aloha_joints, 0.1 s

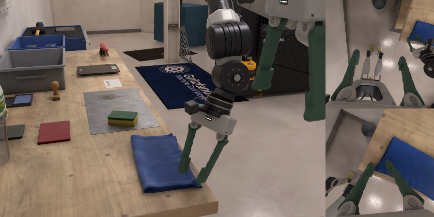R joints -33 136 42 137 -46 -26 137, 489 -270 42, 39 12 -91, 53 -84 12, 37. L joints 169 -2 -104 97 -66 48 -167, 433 -34 316, 0 0 -100, 0 -100 0, 124. Torso joints 441. Camera 744 380 490, -25 -89 -37, -96 27 -1
[2.945, -0.029, -1.813, 1.700, -1.155, 0.832, -2.911, 1.00, -0.568, 2.382, 0.733, 2.390, -0.804, -0.453, 2.384, 0.30, 0.441]

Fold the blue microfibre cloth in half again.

[2.947, -0.031, -1.812, 1.698, -1.155, 0.834, -2.912, 1.00, -0.568, 2.414, 0.821, 2.430, -0.927, -0.449, 2.502, 0.33, 0.441]
